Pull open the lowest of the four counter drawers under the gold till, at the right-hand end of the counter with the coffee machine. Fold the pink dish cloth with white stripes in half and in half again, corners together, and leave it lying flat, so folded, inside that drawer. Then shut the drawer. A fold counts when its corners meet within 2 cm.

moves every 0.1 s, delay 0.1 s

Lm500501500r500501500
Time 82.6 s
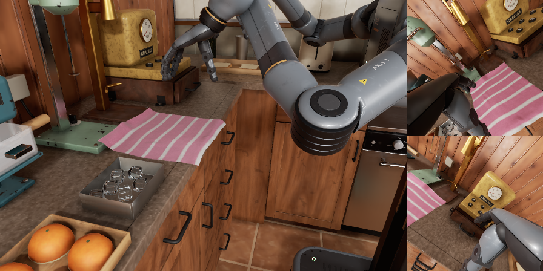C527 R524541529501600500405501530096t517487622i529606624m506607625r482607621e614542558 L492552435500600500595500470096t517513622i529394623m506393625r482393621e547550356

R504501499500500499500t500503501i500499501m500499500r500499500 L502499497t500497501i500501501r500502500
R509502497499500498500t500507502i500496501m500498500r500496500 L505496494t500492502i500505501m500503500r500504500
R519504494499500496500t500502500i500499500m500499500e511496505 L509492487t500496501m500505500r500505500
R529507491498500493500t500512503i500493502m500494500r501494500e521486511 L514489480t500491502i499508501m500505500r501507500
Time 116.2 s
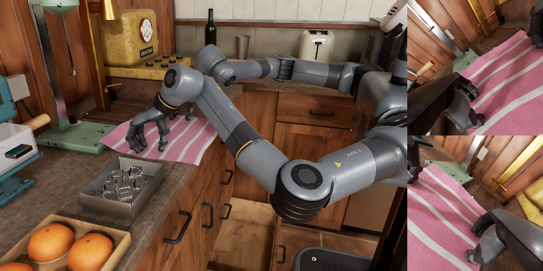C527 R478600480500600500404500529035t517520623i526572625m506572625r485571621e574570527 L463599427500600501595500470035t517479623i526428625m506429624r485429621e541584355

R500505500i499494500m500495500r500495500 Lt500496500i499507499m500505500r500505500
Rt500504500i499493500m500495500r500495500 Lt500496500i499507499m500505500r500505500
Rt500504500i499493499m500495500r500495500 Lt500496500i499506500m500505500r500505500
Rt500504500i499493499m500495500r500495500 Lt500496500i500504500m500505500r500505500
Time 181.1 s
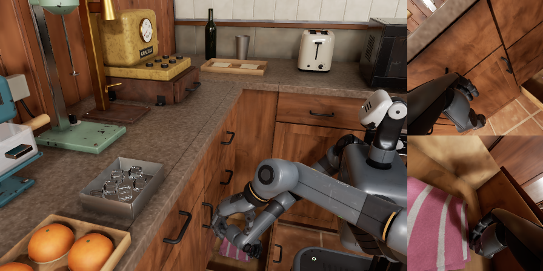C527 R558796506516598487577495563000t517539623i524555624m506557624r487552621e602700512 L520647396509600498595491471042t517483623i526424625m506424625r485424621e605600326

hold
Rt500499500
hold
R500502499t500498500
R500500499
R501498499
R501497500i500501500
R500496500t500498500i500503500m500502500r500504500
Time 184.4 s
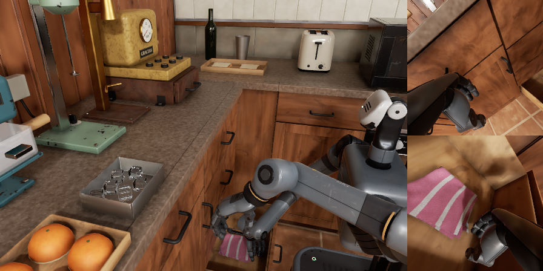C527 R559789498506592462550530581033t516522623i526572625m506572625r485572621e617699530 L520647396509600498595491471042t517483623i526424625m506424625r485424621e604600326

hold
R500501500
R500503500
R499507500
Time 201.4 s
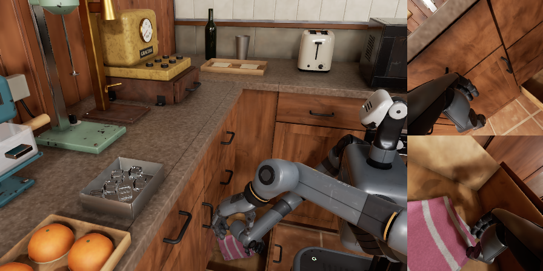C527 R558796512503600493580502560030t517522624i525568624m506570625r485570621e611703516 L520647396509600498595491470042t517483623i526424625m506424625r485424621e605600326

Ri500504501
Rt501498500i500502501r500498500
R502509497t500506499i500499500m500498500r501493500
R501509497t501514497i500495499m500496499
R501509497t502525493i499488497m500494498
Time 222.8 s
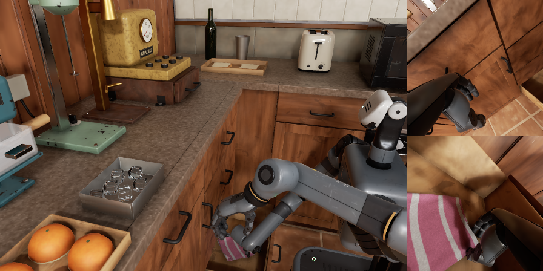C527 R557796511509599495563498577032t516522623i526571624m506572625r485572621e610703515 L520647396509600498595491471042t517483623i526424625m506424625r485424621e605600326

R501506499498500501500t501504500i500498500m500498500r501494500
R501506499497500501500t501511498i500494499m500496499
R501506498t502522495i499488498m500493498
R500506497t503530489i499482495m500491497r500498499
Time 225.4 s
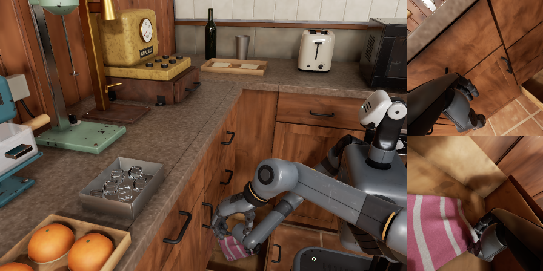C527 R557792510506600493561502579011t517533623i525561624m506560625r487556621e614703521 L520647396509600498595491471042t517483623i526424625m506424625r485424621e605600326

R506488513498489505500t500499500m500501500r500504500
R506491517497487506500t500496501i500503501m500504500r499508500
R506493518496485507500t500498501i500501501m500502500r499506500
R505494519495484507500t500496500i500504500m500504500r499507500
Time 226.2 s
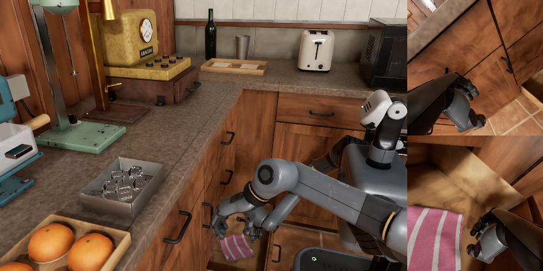C527 R562785525493598481522520596023t517528624i525567625m506567625r486567621e633694542 L520647396509600498595491470042t517483623i526424625m506424625r485424621e605600326

hold
hold
R500500501500500500500
Ri500499500m500499500r500499500
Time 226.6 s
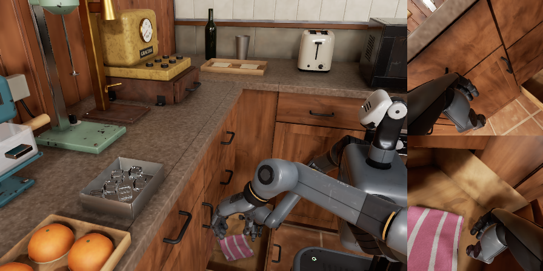C527 R562785525493598481520520596023t517527624i525567625m506567624r486567621e633693543 L520647396509600498595491471042t517483623i526424625m506424625r485424621e605600326

R499501498501502499500
R497502493502504499500t500503500i500498500r500499500
R495503488503508497500t500503499r500497500
R494504483505512496500t500509498i500495499m500498500r500495500
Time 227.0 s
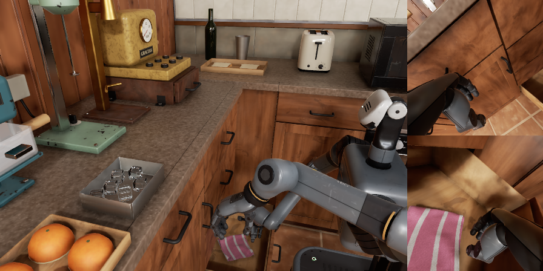C527 R560786521494599485530516594019t517530623i525565625m506566624r486565621e630695540 L520647396509600498595491471042t517483623i526424625m506424625r485424621e605600326

R493504480506514495500t500503500i500496500m500497500r500497500
R493504479506514495500t500502501i500496500m500495500r500496500
R494506480506513495500t500500501i500497500m500495500
R495508483506513495500t501507498i500495498m500498499
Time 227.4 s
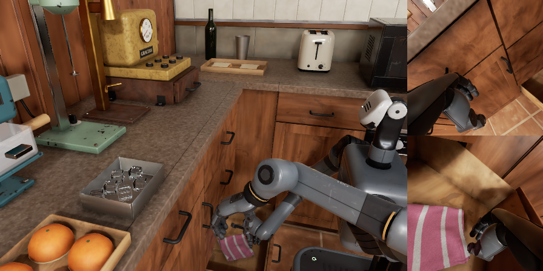C527 R558788514499600494547506588011t517533624i525560625m506561625r486560621e621701528 L520647396509600498595491471042t517483623i526424625m506424625r485424621e605600326

R497511487505511496500t500501500i500499500m500499500
R498512491503508497500m500499500
R500512496
R500510499501501500500e494500495
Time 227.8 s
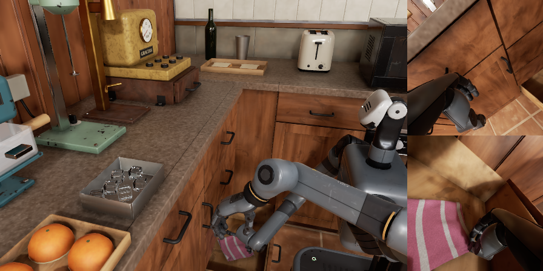C527 R557793510503600499558499582009t517534624i525560625m506560624r486560621e615704518 L520647396509600498595491471042t517483623i526424625m506424625r485424621e605600326

R500509500
R499508500500500500500
R500507500
R500505500
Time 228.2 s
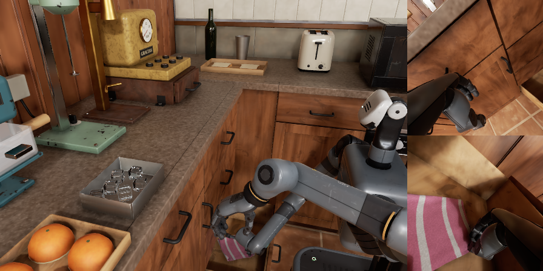C527 R557795510503600500558499582008t516534624i525559625m506560624r486560621e613704517 L520647396509600498595491470042t517483623i526424625m506424625r485424621e605600326

hold
R501505499
Ri500501500
hold
Rt501499500
R501503500
R501499500
R502494501499499500500t500498500
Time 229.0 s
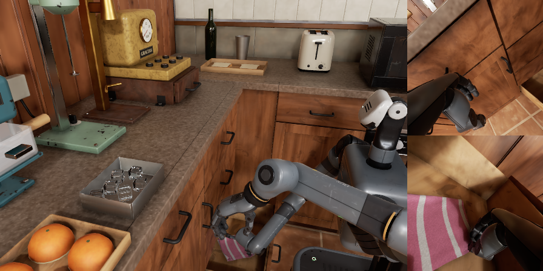C527 R557795510503600499558499582009t517534623i525560624m506560624r486560621e613704517 L520647396509600498595491471042t517483623i526424625m506424625r485424621e605600326

R502488503499498501500
R502486508497494502500t499500500
R504488514495490503500t500501500
R506490519494487505500
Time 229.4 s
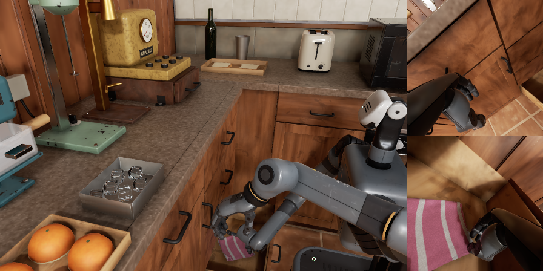C527 R558790513500600495550504586010t517533623i525560624m506559624r486560621e619702525 L520647396509600498595491471042t517483623i526424625m506424625r485424621e605600326

R506490521494485506500e524486535
R507491520494485505500
R506492520493485505500
R505493516494488504500
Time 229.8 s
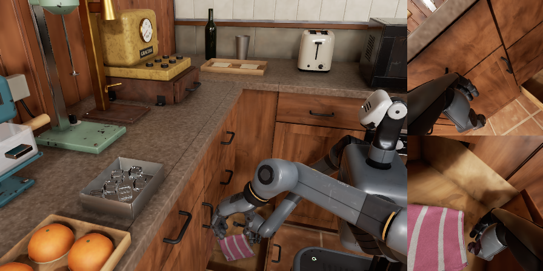C527 R560787521495599486532515594009t517534623i525560624m506559624r486560621e630696539 L520647396509600498595491470042t517483623i526424625m506424625r485424621e605600326

R504495512496492503500
R502498507498495502500
R500499503
hold
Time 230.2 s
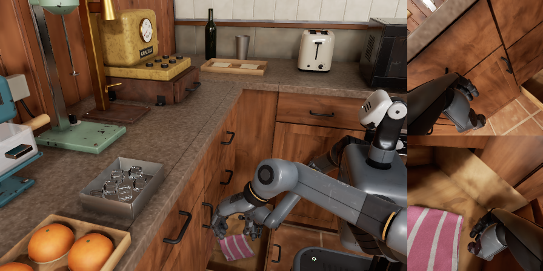C527 R562785525493598480520521596009t517534623i525560624m506559624r486560621e634693543 L520647396509600498595491471042t517483623i526424625m506424625r485424621e605600326

hold
R500494498502499500500t500501500
R500487496503497499500t500506499i500497500m500499500r500498500
R500478494505495498500t500501500i500498500
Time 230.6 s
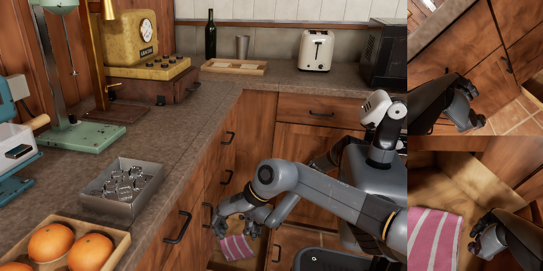C527 R562782524494598482518518597007t517536623i525559625m506559624r486559621e634692544 L520647396509600498595491471042t517483623i526424625m506424625r485424621e605600326

R501470491508493498500t500505499i500497499m500499500r500495500e494493505
R502464487510491498500t502514495i499492497m500495498r500495500e492492506
R504461486512489497500t500502500i500496500m500496500r500496500
R508463484512486498500t499499502i500499501m500497501r500496500
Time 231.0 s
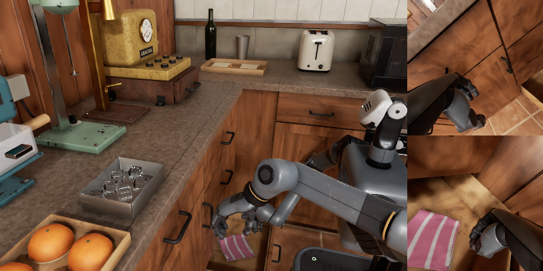C527 R562767520498600496505504600000t517543621i524555624m506555623r487554621e631689546 L520647396509600498595491471042t517483623i526424625m506424625r485424621e605600326

R512468482512485499500i500498501m500497501
R517473482512484500500t500502501i500497500m500496500
R522478482512483501500t501508497i500494498m500497499
R528484482511485502500t503521491i499487495m500494497e504496504
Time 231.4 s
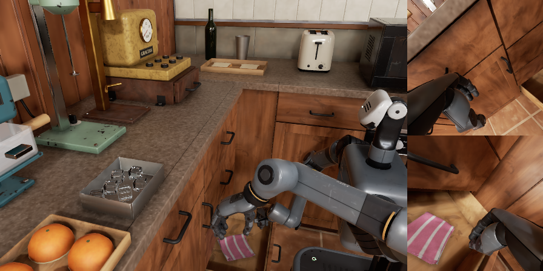C527 R571753511496599516478484596000t516542623i524552624m506552624r487551621e632688548 L520647396509600498595491471042t517483623i526424625m506424625r485424621e605600326

R533490482509487502500t504525489i499485494m500493497e516505498
R535497485508490502500t503515494i499490496m500495498e538519487
R537504486507493502500t502506497i500495498m500498499e548522481
R534513490507495502500t501500500i500499500m500499500e542516481
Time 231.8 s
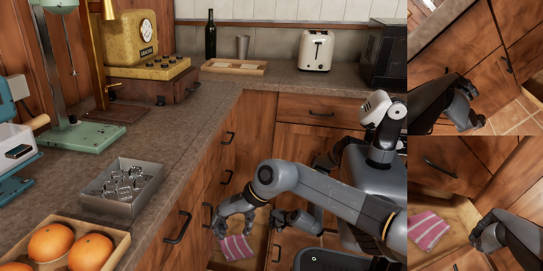C527 R586752505490596526466472590000t516543623i524552625m506551624r487551621e645693544 L520647396509600498595491470042t517483623i526424625m506424625r485424621e605601326

R529524494507497502500m500501500e534513481
R517531499506498502500t500501499m500501500e526512481
R504533503505499502500i500498499m500499500e519513480
R492529506504500502500m500499500e512513479
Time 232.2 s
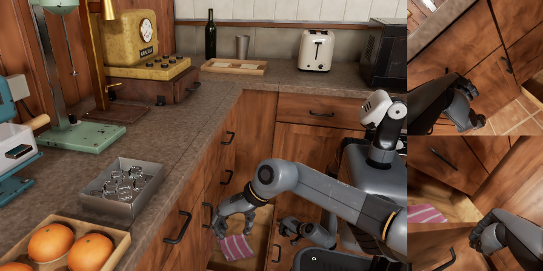C527 R591765506486593534464463586000t516541623i524552625m506552624r487551621e656699535 L520647396509600498595491471042t517483623i526424625m506424625r485424621e605600326

R482521507503500501500e506512480
R474514509503499501500e496510486
R467508511502499501500e485507494
R462504512502499501500e477505498
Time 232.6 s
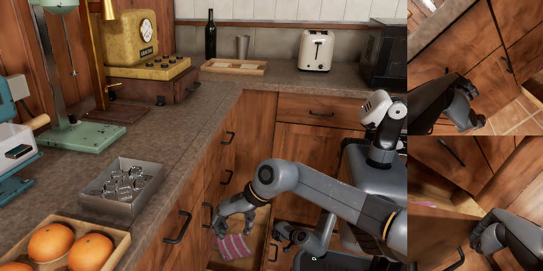C527 R579771510484591538464459584000t516541623i524552625m506551624r487551621e655703529 L520647396509600498595491471042t517483623i526424625m506424625r485424621e605600326

R459502512502498501500e474504499
R456501513502498501500e473503500
R454501513502497501500e471502499
R455500513502497501500e471501498
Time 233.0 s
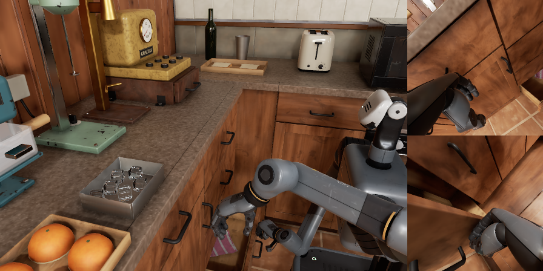C527 R560771516481589541462455581000t516541623i524552625m506551624r487551621e643705528 L520647396509600498595491471042t517483623i526424625m506424625r485424621e605600326

R455500514502497501500e471500498
R455500514502498502500e470500497
R457500513503498501500e471499495
R462499511502498501500e474498495
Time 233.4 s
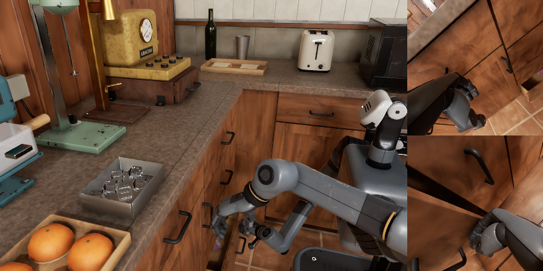C527 R540772522479587544461451578000t516541623i524552624m506551624r487551621e630705527 L520647396509600498595491471042t517483623i526424625m506424625r485424621e605600326

R468499509501498501500
R475500508
R480500506
R485500504
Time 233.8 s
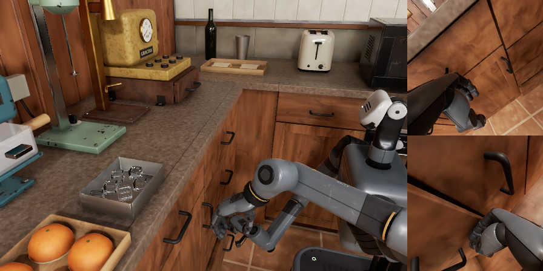C527 R530771525477587544460450577000t516541623i524552625m506551624r487551621e622704524 L520647396509600498595491471042t517483623i526424625m506424625r485424621e605600326

R489500503t501503500
R492500503
R495500502
R495500501t501504499
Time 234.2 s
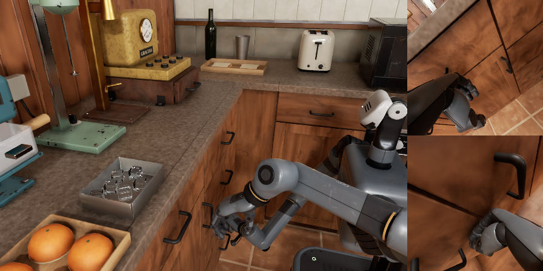C527 R528771526477587545460450577000t516540623i524550624m506551624r487551621e620704523 L520647396509600498595491470042t517483623i526424625m506424625r485424621e605600326

hold
R496501501t501504498
hold
Ri500502501
R499500500t501502499i500504501r500501500
R503500498t501500500i501506501m500501500r500502500
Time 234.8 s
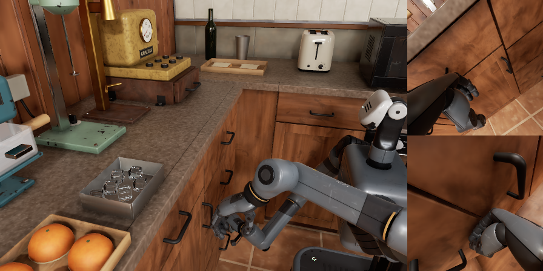C527 R527771526477587545460450577000t515540623i524550624m506551624r487551621e620704524 L520647396509600498595491471042t517483623i526424625m506424625r485424621e605600326

R512497496t500493500i501511501m500507500r499508500
R521494494t500496500i501506501m500504500r500503500
R529491492t500493500i501508500m500507500r499507500e521499512
R534488490t501497500i500503500m500503500r500503500e524498513
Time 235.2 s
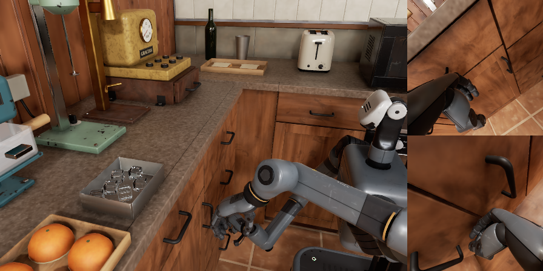C527 R535769523477587544460450577007t516535623i525559625m506557624r487557621e626704527 L520647396509600498595491471042t517483623i526424625m506424625r485424621e605600326

R535486491t501493500i501507500m500508500r499508500e525498512
R531485491501500500500t500497500i500503500m500504500r500503500
R522487493t500494500i501506500m500507500r499507500
R514491496t500493500i501506500m500507500r499507500
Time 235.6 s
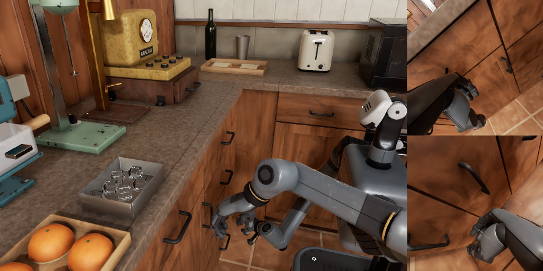C527 R548763519477586545460450577019t516529623i525565625m506564624r486564621e636703531 L520647396509600498595491470042t517483623i526424625m506424625r485424621e604601326

R507496498t501494501
R502499499
hold
hold
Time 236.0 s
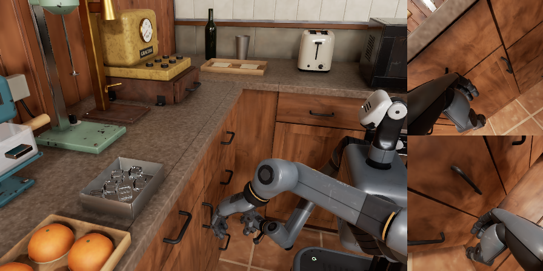C527 R550761519477586545460450577030t517523624i526570625m506570624r485570621e637703531 L520647396509600498595491470042t517483623i526424625m506424625r485424621e605600326

R500500500
hold
hold
hold
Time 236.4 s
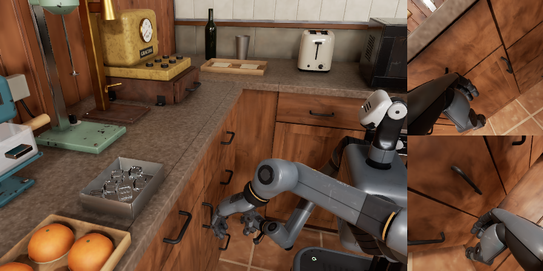C527 R550761519477586545460450577030t517523624i526570625m506570624r485570621e637703531 L520647396509600498595491471042t517483623i526424625m506424625r485424621e605600326

hold
hold
hold
hold
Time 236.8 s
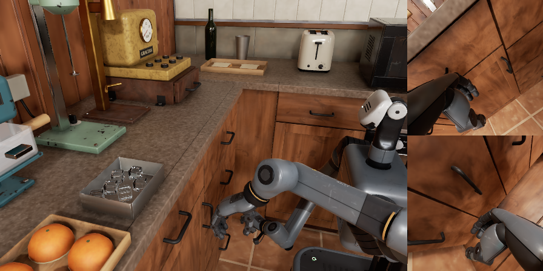C527 R550761519477586545460450577030t517523624i526570625m506570624r485570621e637703531 L520647396509600498595491471042t517483623i526424625m506424625r485424621e605600326

done
